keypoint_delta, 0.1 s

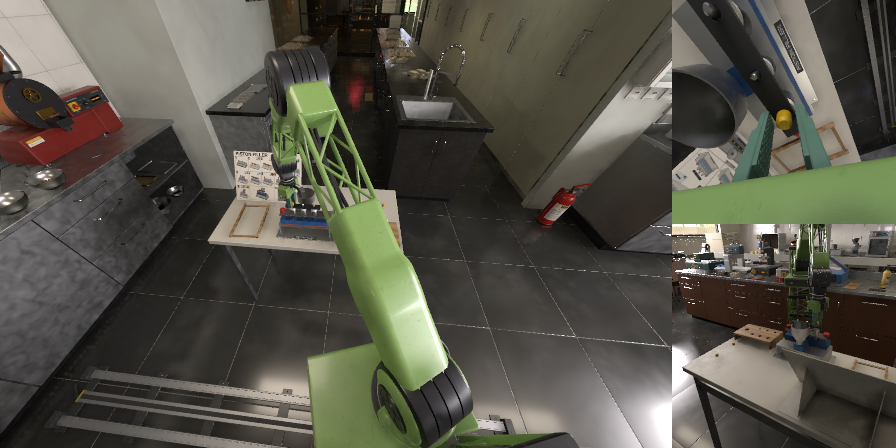R -219 742 845, 0 100 0, -35 0 -94, 29. Base. Camera 938, 0 72 69, 100 0 0

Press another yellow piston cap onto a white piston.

R500486500 B500500500
